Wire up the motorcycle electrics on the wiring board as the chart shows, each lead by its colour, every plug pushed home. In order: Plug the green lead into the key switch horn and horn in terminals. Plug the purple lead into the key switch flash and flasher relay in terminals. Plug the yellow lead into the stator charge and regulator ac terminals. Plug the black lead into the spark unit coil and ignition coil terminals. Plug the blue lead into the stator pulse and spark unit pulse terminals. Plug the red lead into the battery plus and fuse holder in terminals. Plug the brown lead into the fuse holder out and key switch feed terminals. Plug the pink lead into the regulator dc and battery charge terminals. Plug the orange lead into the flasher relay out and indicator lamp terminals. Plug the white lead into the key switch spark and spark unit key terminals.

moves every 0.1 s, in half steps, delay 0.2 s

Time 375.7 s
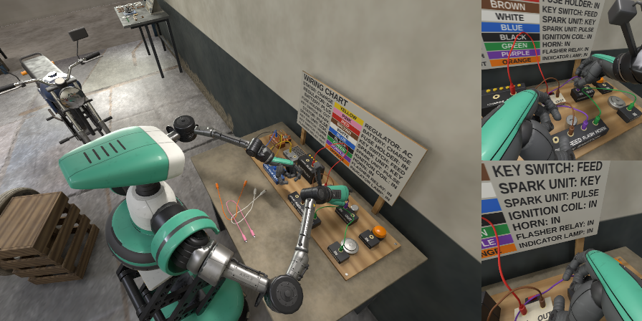C546 R579707405512582556599494488013t517527606i517568608m506544575r490540566l478539560e512686305 L531704420524575439406502465014t518473606i518432608m506457574r490460566l479461560e418666475

R541498457452472502500i500499500 L421480584513484512500e419460540
R539502457454472500500 L421484586513486512500
R536506458454472500500 L422484589513486514500
R533504463459476499500 L422486589513484514500
R527504470467480499500 L423486587513484514500e423482518
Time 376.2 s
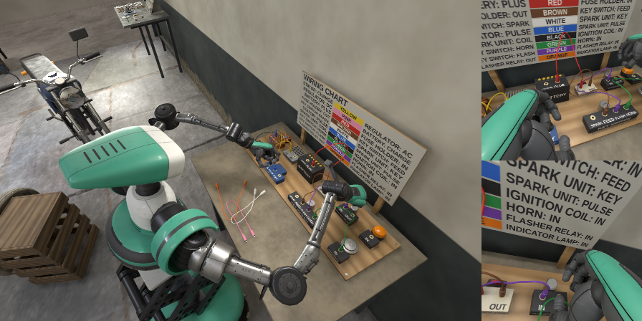C546 R588707394501597524599495513013t517528606i517567608m506544574r490540566l478539560e514682310 L512700440525583450411499454014t518473606i518432608m506457574r490460566l479461560e401658484

R520504479475486500500 L423488587513484512500e422484514
R514504485484490500500 L423486587513484512500e425486509
R508500494490496499500 L423484585513484512500e428492505
L421486584513486514500e431494502
L423486585515486514500e432498500
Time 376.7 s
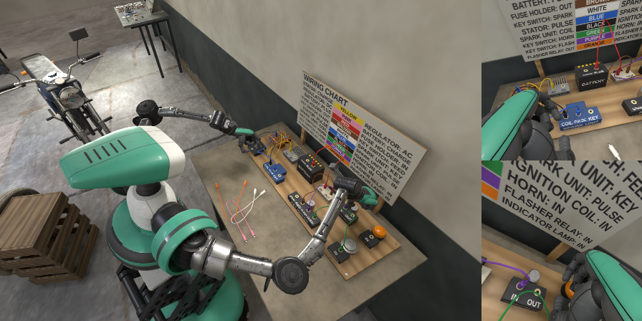C546 R593708387499600501596500528013t517528606i517567608m506544574r490540566l478539560e517680316 L491696464523591464420496439014t518473606i518432608m506457574r490460566l479461560e377654489

L425484585515484512500e437498495
L425484585513484512500e438502493
L424486589513484514500e442504493
L424488591513484514500e444508491
R500498500 L424486589513484512500e445508489
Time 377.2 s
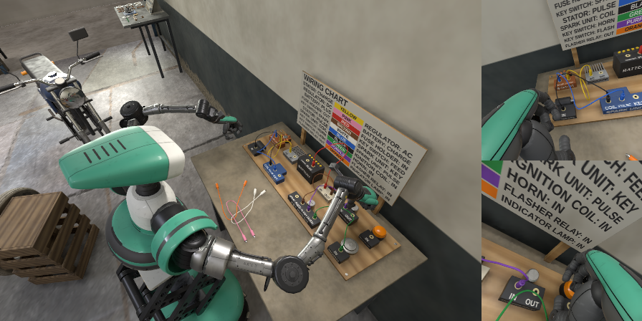C546 R593709387500600500596500528013t517528606i517567608m506544574r490540566l478539560e517680316 L473692484518595477429496430014t518473606i518432608m506457574r490460566l479461560e363654488

L423484587513484512500
L426480582513484512500
L435484572511486511500
L448488561510488509500
L461492543509492506500
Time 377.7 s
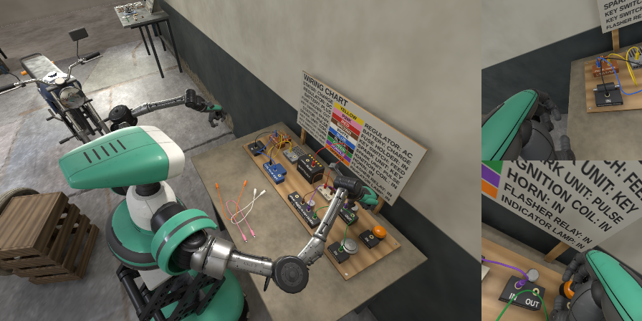C546 R593708387500600500596500528013t517528606i517567608m506544574r490540566l478539560e517680316 L452688507510599490441498420014t518473606i518432608m506457574r490460566l479461560e349657485

L474494528505494503500
L486496513503496503500
L495498505
hold
hold
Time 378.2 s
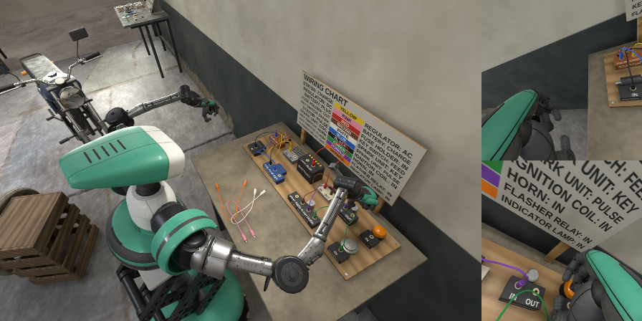C546 R593709387500600500596500528013t517528606i517567608m506544574r490540566l478539560e517680316 L446687514508600495445500417014t518473606i518432608m506457574r490460566l479461560e346658484

Rt504501501i500503502m500500501
Rt525514503i498518508m500502517r500499505l501500501 L501500498
Rt543532495i500547506m498527544r498509535l500500514
Rt542548482i506563492m497579543r494551554l492523540
Rt521555470i507552481m499598512r492595529l481565536
Rt495547469i508523487m501578480r494587498l479576511
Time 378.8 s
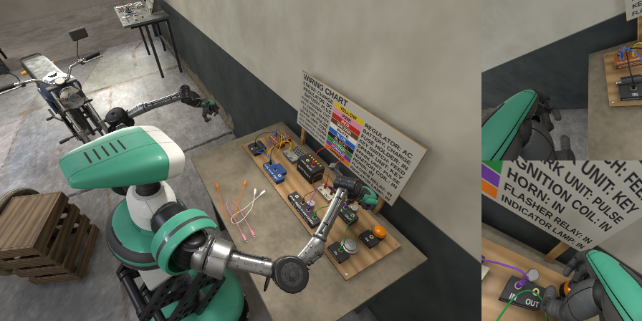C546 R593709387500600500596500527017t553548607i516603617m504558611r490542591l479538570e517680316 L446687514507600495445500417014t518473606i518432608m506457574r490460566l479461560e346658484

Rt487528481i506508493r499547482l488554487
Rt493510493i502499502m501508492r501512491l498520488
Rt498494505i495479517m500479514r501493504l500504496
Rt494478513i491446528m499428519r502456516l502483510
Rt483465513i493420520m501401484r505415496l511441509
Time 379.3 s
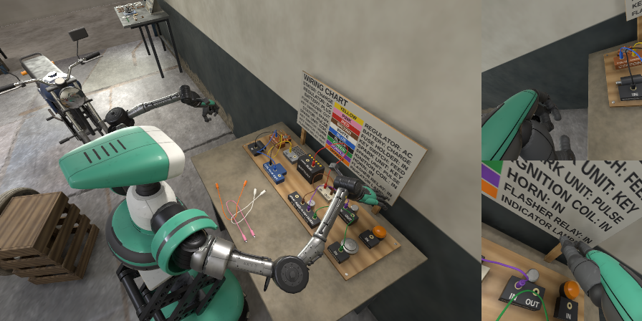C546 R593709387500600500596500528028t559603574i526640600m504652604r483638604l459617591e517680316 L446687514507600495445500417014t518473606i518432608m506457574r490460566l479461560e346658484

Rt472457503i497436507m502424454r507418459l518426479
Rt473463496i500466498m503468456r506454452l514447458
Rt481476496r502489471
Rt492491497i500498499m500499494r500498492
Rt497498498i500497499r500500494l501500496
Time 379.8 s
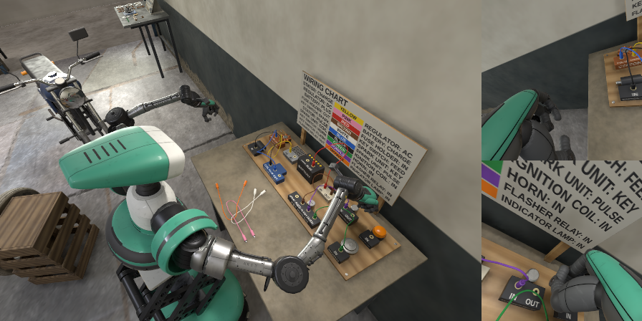C546 R593709387500600500596500527000t532555585i516555626m506545580r490541579l475540575e517680316 L446687514507600495445500417014t518473606i518432608m506457574r490460566l479461560e346658484

R501510502t498498497i501495499
R507528506i500497499
R509548511i500497499l500500499
R511562513
R509564513
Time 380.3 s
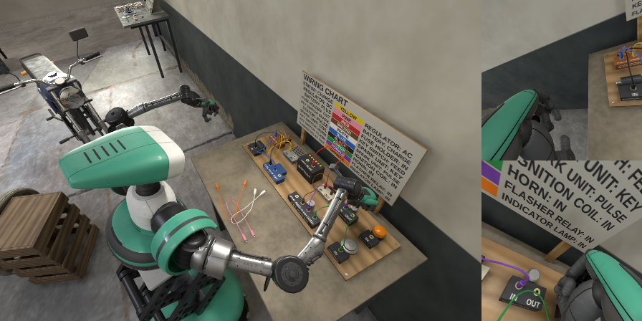C546 R594711387500600500596500527000t522544581i517548625m506544575r490540567l478539560e517681317 L446687514507600495445500417014t518473606i518432608m506457574r490460566l479461560e346658484

R506558510e497512503
R501544504
R500530500
R498518499
R498510501
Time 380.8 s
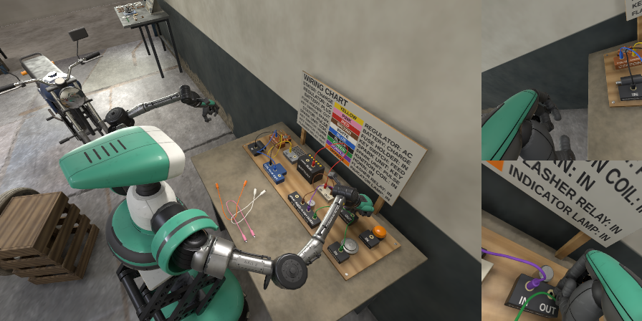C546 R596725390500600500596500528000t522544580i517546624m506544575r490540567l478539560e516685319 L446687514507600495445500417014t518473606i518432608m506457574r490460566l479461560e346658484

R494506500
R486504498
R481502495
R477502492i500502501
R476502489
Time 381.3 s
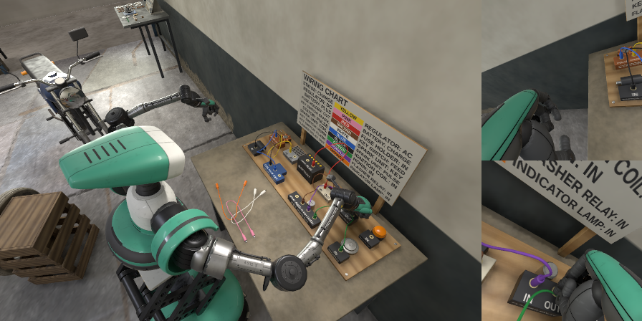C546 R595728390500600500596500527000t522544580i517547624m506544575r490540567l478539560e516686318 L446687514507600495445500417014t518473606i518432608m506457574r490460566l479461560e346658484

R473502491
R472502488
R472502488
R475504487
R476506487i500498499
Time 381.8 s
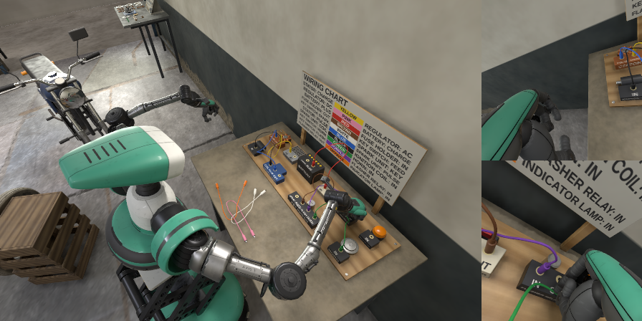C546 R588728388500600500596500527000t521544580i517550625m506544575r490540567l478539560e514685311 L446687514507600495445500417014t518473606i518432608m506457574r490460566l479461560e346658484

R480508488
R486510492
R491512495
R497512497
R501502498
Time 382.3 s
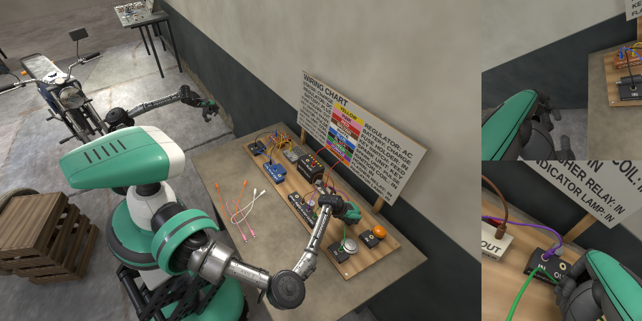C546 R583730385500600500596500527000t521544580i517547624m506544575r490540567l478539560e513685307 L446687514507600495445500417014t518473606i518432608m506457574r490460566l479461560e346658484

R502488501
R504470501
R501456502
R502440501
R500424500
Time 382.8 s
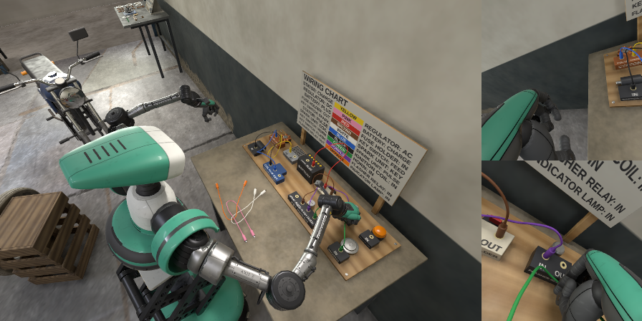C546 R583727385500600500596500527000t521544580i517547624m506544575r490540567l478539560e513684307 L446687514507600495445500417014t518473606i518432608m506457574r490460566l479461560e346658484

R502420499
R501428498
R500450500
R500476500
R500494500
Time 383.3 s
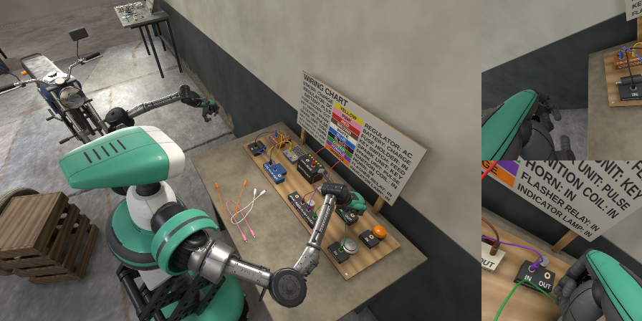C546 R584710385500600500596500527000t521544580i517547624m506544575r490540567l478539560e514681308 L446687514507600495445500417014t518473606i518432608m506457574r490460566l479461560e346658484

hold
hold
Rt499501502i499504501
Rt499499517i498518504
Rt496481538i497538504
Rt495458540i497542501l501500500
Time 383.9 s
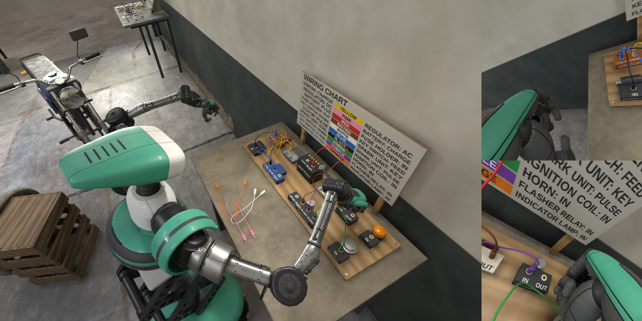C546 R584708385500600500596500528000t521544582i517550625m506544575r490540567l478539560e514680309 L446687514507600495445500417014t518473606i518432608m506457574r490460566l479461560e346658484

Rt496448523i500538495
Rt498465505
Rt499483498
Rt499494498
Rt500497499
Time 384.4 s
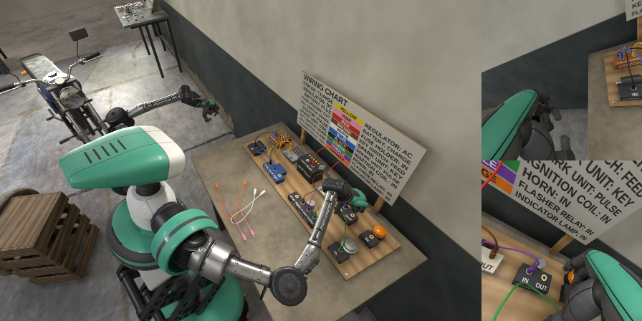C546 R584708385500600500596500528065t516492624i515601625m506544575r490540567l478539560e514680309 L446687514507600495445500417014t518473606i518432608m506457574r490460566l479461560e346658484

hold
hold
hold
R498498501500498500500t500503501i500500501
R486488507500496500500t500510501i500494500
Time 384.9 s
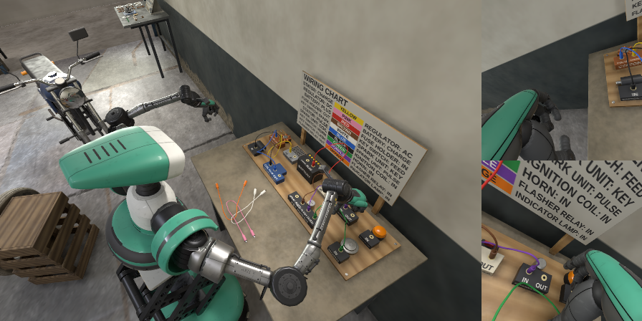C546 R584708385500600500596500528069t515488623i515602625m506544575r490540567l479539560e514680309 L446687514507600495445500417014t518473606i518432608m506457574r490460566l479461560e346658484

R469476514500492500500t500515501i500488501e498488491
R448460525501486498500t500512498i500487495
R429452533500482500500t500510493i500488489
R415458537500478500500t500511487i501489483
R406472541498476499500t500510485i501490488
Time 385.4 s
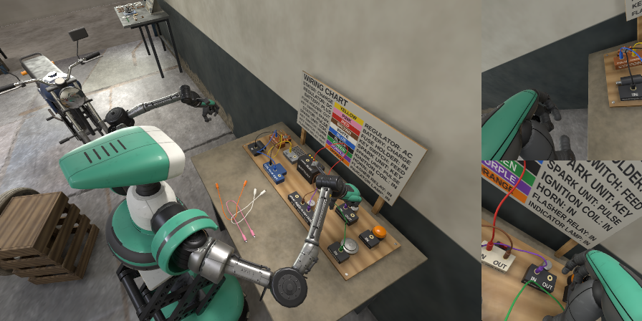C546 R576703389501600500594499535046t516504623i515586623m506544575r490540567l479539560e514679307 L446687514507600495445500417014t518473606i518432608m506457574r490460566l479461560e346658484

R399488543498474499500t501511489i501490494
R396496547499474502500t501512494i501490498
R394504546499476502500i501489499
R395510544499476502500t501509500i501495500
R397518545498476499500t501506500i501496500e505506514
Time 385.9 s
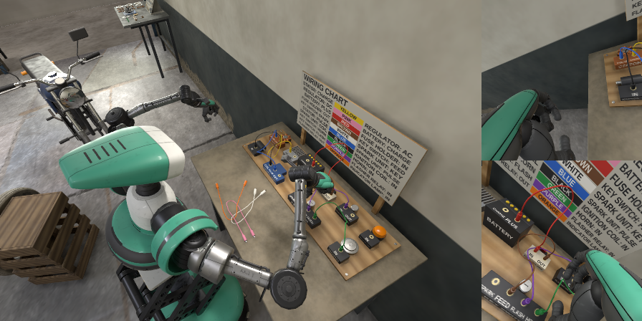C546 R552698399501600500585499553019t517522607i517569608m506543574r490540567l479539560e514678307 L446687514507600495445500417014t518473606i518432608m506457574r490460566l479461560e346658484

R401524546498476499500t500505500
R401530546500476500500t499496499i500497499r500500499
R401534546499476502500t500503497i501491496m500500497r500500497l500501498
R405540545499478502500t501502500i500499500m501500500r499500500l500501500
R410546542500478500500t501504499i501497499m501500500r500500499l501500500
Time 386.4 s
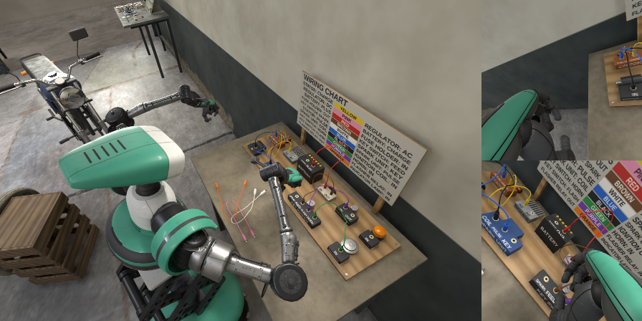C546 R526704410502600499572499570010t517528606i518563607m506543574r490540566l479539559e515681311 L446687514507600495445500417014t518473606i518432608m506457574r490460566l479461560e346658484

R415556539500480500500t500499501i499504502m500500502r500500501l501500501
R418562534500480500500t500499501
R430558529500484500500e498526531
R442548524500486500500
R458534518500490500500
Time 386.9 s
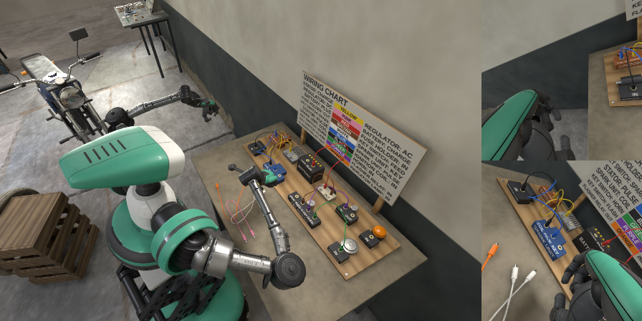C546 R502718420503600499557500582007t518531606i518563608m506543574r490540566l479539559e515690322 L446687514507600495445500417014t518473606i518432608m506457574r490460566l479461560e346658484

R472524511500492500500
R486512507
hold
hold
hold
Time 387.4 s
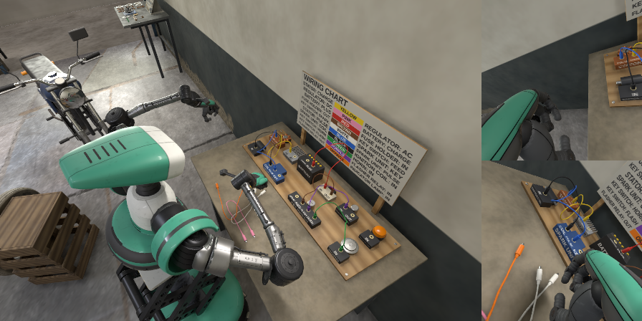C546 R496724423503600499552500585007t518531606i518563608m506543574r490540566l479539559e515693326 L446687514507600495445500417014t518473606i518432608m506457574r490460566l479461560e346658484

B499501497
B497504488
B494509474
B492514460
B489519447
B487523437
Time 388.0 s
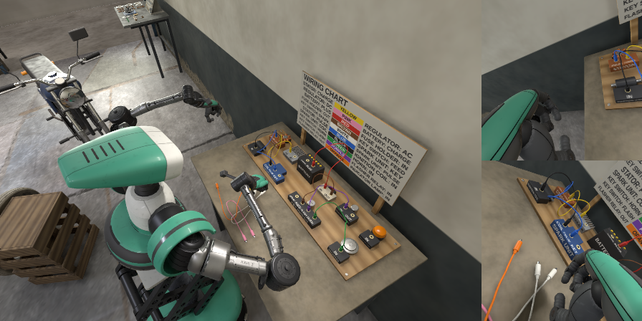C546 R496724418503600499558500582007t518531606i518563608m506543574r490540566l479539559e508693319 L452687512507600495439500420014t518473606i518432608m506457574r490460566l479461560e350658488

B485526429
B484527423
B483528420
B484529420
B484528423
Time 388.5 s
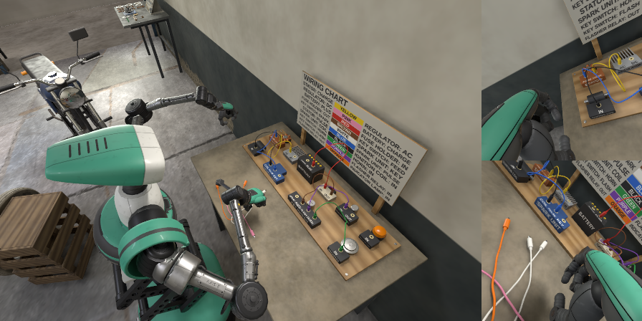C546 R493724400502600498574500567007t518531606i518563608m506543574r490540566l479539559e487693303 L471687501506600493423500436014t518473606i518432608m506457574r490460566l479461560e364658499

B485526428
B487522437
B489519448
B491514460
B494509474
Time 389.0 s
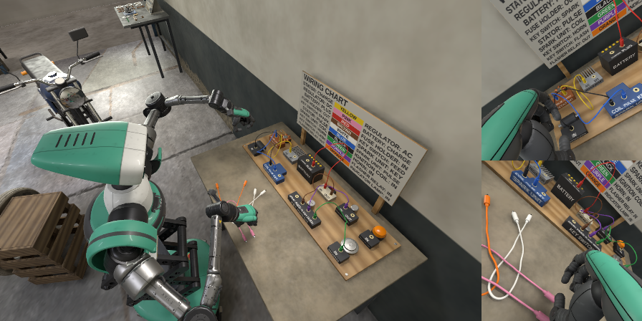C546 R484724380502600497589499545007t518531606i518563608m506543574r490540566l479539559e449693287 L489687484504600492409500458014t518473606i518432608m506457574r490460566l479461560e388658511

B498504488
hold
hold
hold
hold
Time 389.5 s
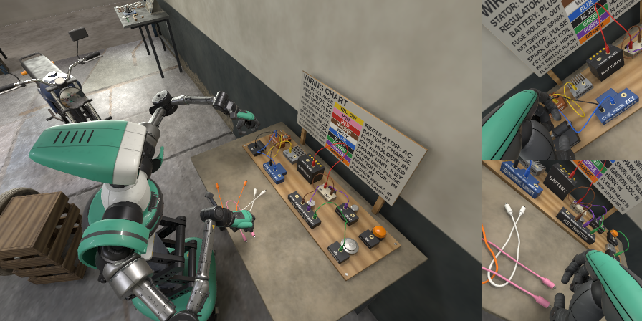C546 R482724377502600497591500541007t518531606i518563608m506543574r490540566l479539559e442693286 L492687480503600492407500463014t518473606i518432608m506457574r490460566l479461560e393658512

R496516499
R497536497
R496554493
R494562490500502500500
R494560492
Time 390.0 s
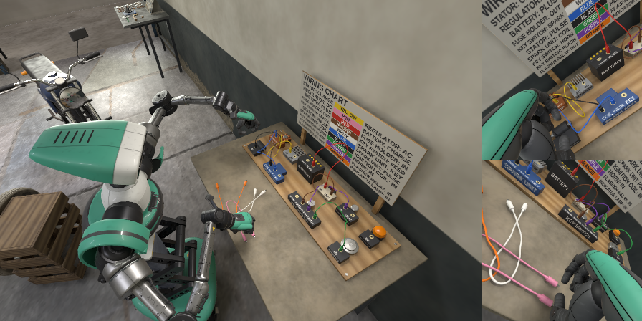C546 R482730377502600497591500541007t518531606i518563608m506543574r490540566l479539559e441695285 L492687480503600492407500462014t518473606i518432608m506457574r490460566l479461560e393658512

R495550495
R497536497
R498528499
R496520499
R495516497
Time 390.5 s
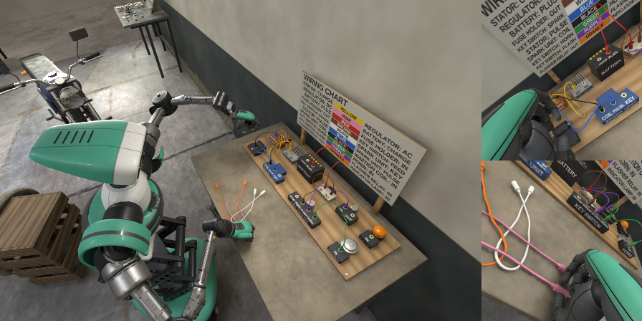C546 R481742375502600497592500540007t518531606i518563608m506543574r490540566l479539559e437699283 L492687480503600492407500462014t518473606i518432608m506457574r490460566l479461560e393658512

hold
hold
hold
hold
Rt500505500i501495500
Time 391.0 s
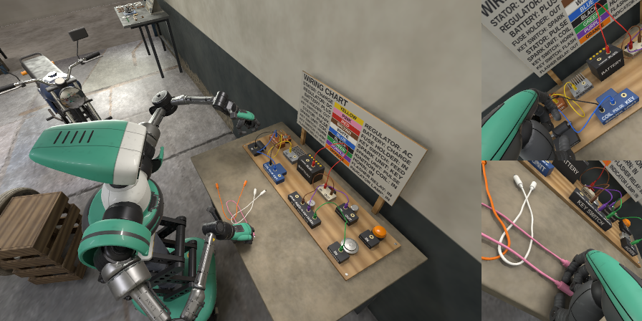C546 R480744375502600497592500540007t518531606i518563608m506543574r490540566l479539559e436700283 L492687480503600492407500462014t518473606i518432608m506457574r490460566l479461560e393658512

hold
Ri501495500
Rt500501500i499500500
Rt501504497i501494497m500500498r500500499l500500499
R500502500t501511493i502488493m500500497r500500497l500500497
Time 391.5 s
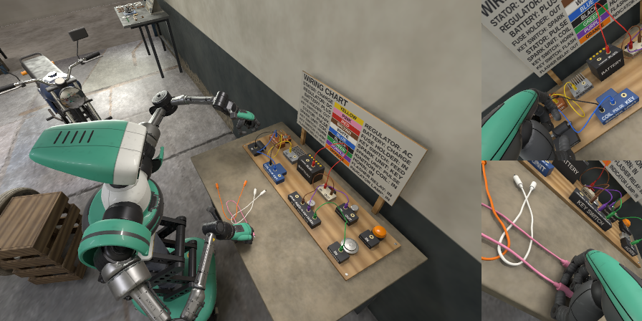C546 R480744375502600497592499540002t518535607i519559608m506543574r490540566l479539559e436700283 L492687480503600492407500462014t518473606i518432608m506457574r490460566l479461560e393658512

Rt502516490i504483489m500500497
R500504500m500500497r500500497l501500497
Rt502516491i504483490m500500497r500500497
Rm500500497l501501498
Rm500500497r500500497l500500498
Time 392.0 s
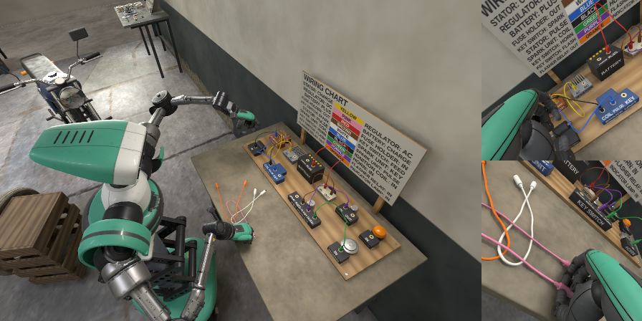C546 R480744375502600497592499540000t518537605i519557607m506543570r490540562l479539555e436700283 L492687480503600492407500462014t518473606i518432608m506457574r490460566l479461560e393658512

Rm500500497l500500498
Rm500500497r500501497l500500498
hold
R498502499i504483489m500501498l500501499
Rm500501498r499501499l500501499
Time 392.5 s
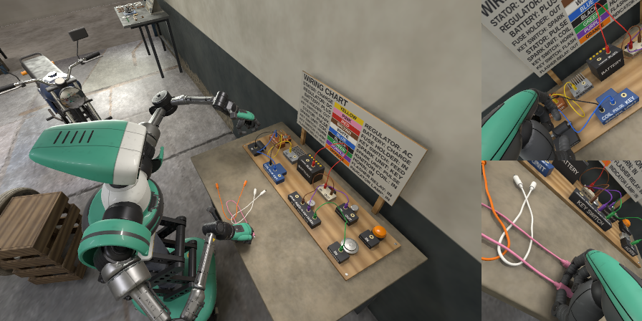C546 R480744375502600498592499540000t518537605i519557607m506543565r490540558l479540553e436700283 L492687480503600492407500462014t518473606i518432608m506457574r490460566l479461560e393658512

hold
hold
R500490500m500501499r500501499l500501499
R500480500
R501464502501500498500
R503454505500498494500
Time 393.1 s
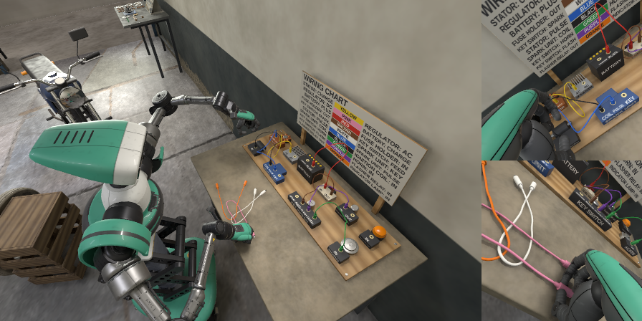C546 R480742375502600497592499540000t518537605i519557607m506545563r490542556l478542551e436699283 L492687480503600492407500462014t518473606i518432608m506457574r490460566l479461560e393658512

R507446512502492486500
R512442518502490476500
R515440523504488470500
R514442525504486468500
R516442525504486468500
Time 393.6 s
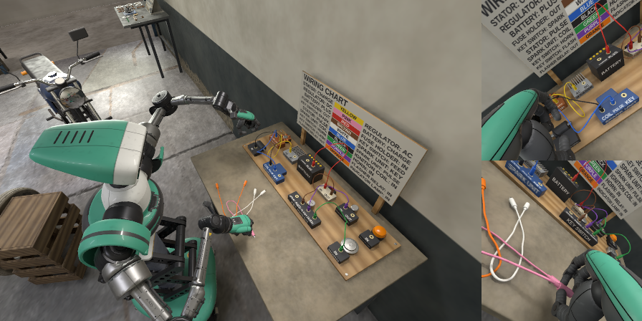C546 R483729378517599500588485545000t518537605i519557607m506545562r490542556l478542551e438697283 L492687480503600492407500462014t518473606i518432608m506457574r490460566l479461560e393658512

R518444526504486468500e508488500
R518444526504486468500
R515444527504486468500
R515444527507486467500
R515444527505486466500
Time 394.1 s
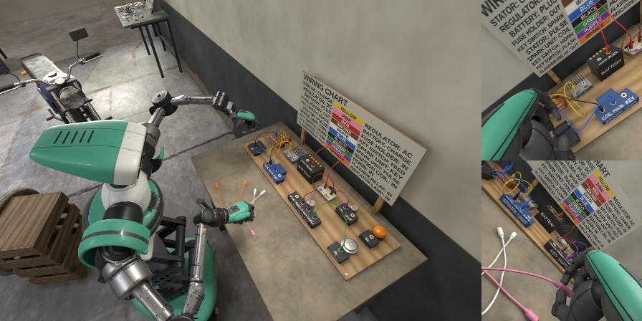C546 R488716385540591506576463554000t518537605i519557607m506545562r490542556l478542551e440695284 L492687480503600492407500462014t518473606i518432608m506457574r490460566l479461560e393658512

R516444525504486468500
R515444527504486468500
R518444526506486469500t501515492i504483488r500501500
R518446526506486469500
R518444524504486468500e506492502
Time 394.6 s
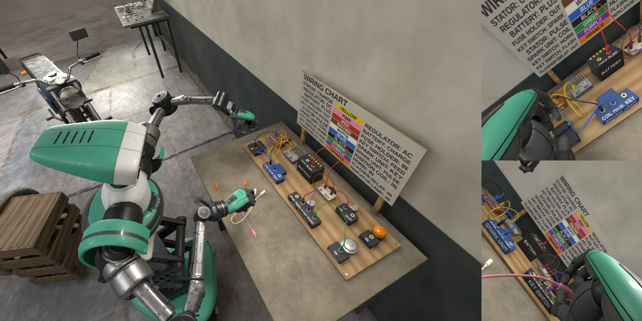C546 R493700393565574517553440560000t518537605i519557607m506545562r490542556l478542551e442695285 L492687480503600492407500462014t518473606i518432608m506457574r490460566l479461560e393658512

R518444524504486468500e507490504
R518442524504486468500
R520444524506486471500
R520444524506488471500
R520444524506488471500
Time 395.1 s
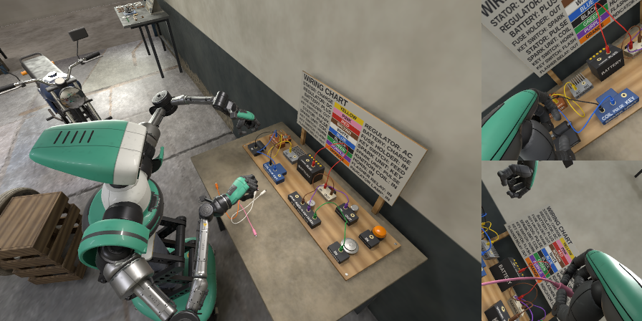C546 R498686399578556527529428562000t518537605i519557607m506545562r490543556l478542551e443693286 L492687480503600492407500462014t518473606i518432608m506457574r490460566l479461560e393658512

R516444525504488470500
R516446525504486470500
R516446525504486470500e510500515
R517446521505488472500e512502518
R517444521505488472500e513506520
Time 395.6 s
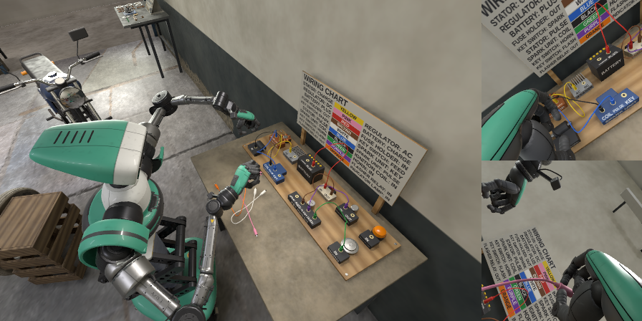C546 R503671405586533539503421561000t518537605i519557607m506545562r490543556l478542551e445694290 L492687480503600492407500462014t518473606i518432608m506457574r490460566l479461560e393658512

R519446522505488472500e512514526
R521442522504486470500e511516530
R520446520503488472500e511520534
R514454516504490476500e510522534
R511466511505492483500
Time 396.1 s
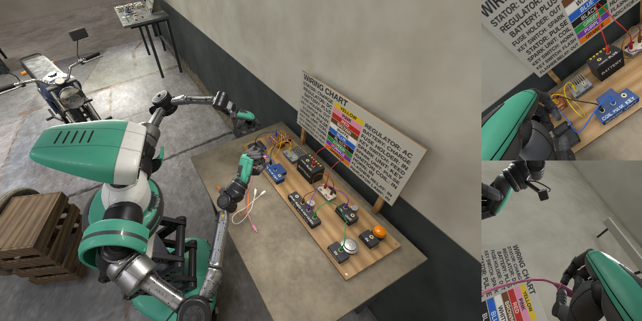C546 R508656412587510549477421557000t518537605i519557607m506545562r490543556l478542551e449695295 L492687480503600492407500462014t518473606i518432608m506457574r490460566l479461560e393658512

R507480506
hold
hold
hold
hold
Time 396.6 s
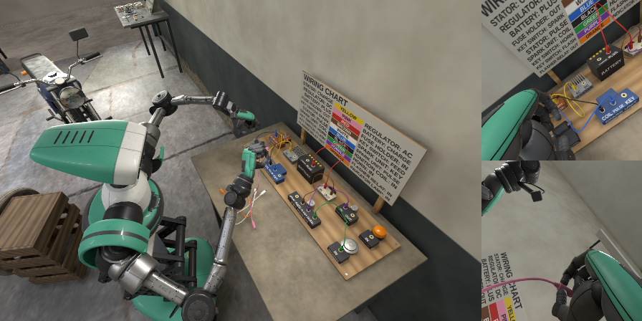C546 R510650414585500553467423554000t518537605i519557607m506545562r490543556l478542551e450699301 L492687480503600492407500462014t518473606i518432608m506457574r490460566l479461560e393658512

hold
Rt502515493i504482487
R498494499 Lt500499500i500501500
R498484499 Lt500496499i500504499m500500499r500500499l500499499
R498472499 Lt500499500i500501500m499500500r500499500
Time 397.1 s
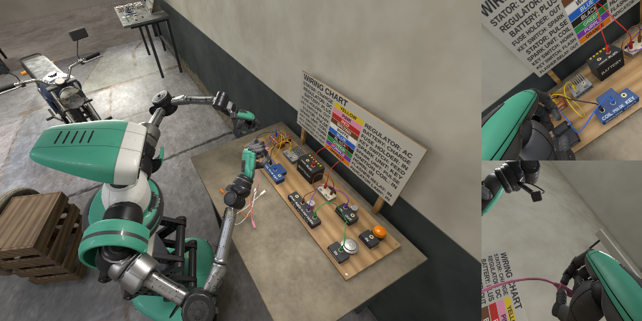C546 R510650414585500553467423554000t518537605i519557607m506545562r490543556l478542551e450699301 L492687480503600492407500462014t518473606i518432608m506457574r490460566l479461560e393658512

R500460500 Lt500495499i501504499m500500499r500500499l500500498
R500448500 Lt500501500i500501500m500500501r500500501l500501500
R500434500 Lt500501501i500499501l500500501
R498426499 Ll500500501
R500422500
